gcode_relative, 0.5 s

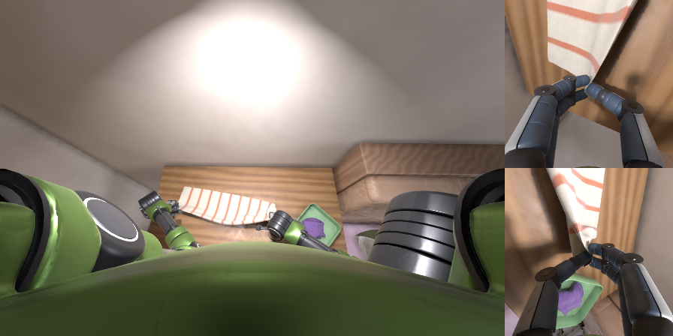R 216 -100 927, 50 0 -87, 87 0 50, 0, tips 0 -6 143, 12 7 145, -12 6 144. L 283 416 854, 39 -1 -92, -92 1 -39, 0, tips 0 6 142, 12 -7 144, -12 -7 144. Base. Head 0 66. Camera 90 0 1821, 41 0 -91, 0 -100 0

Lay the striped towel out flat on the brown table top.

T1 G91 G1 X-24.5 Y9.9 Z-15.9 A0.2 B3.5 C-0.2 S0.0
T2 G91 G1 X-15.6 Y37.1 Z-5.4 A-0.2 B1.9 C0.0 S0.0
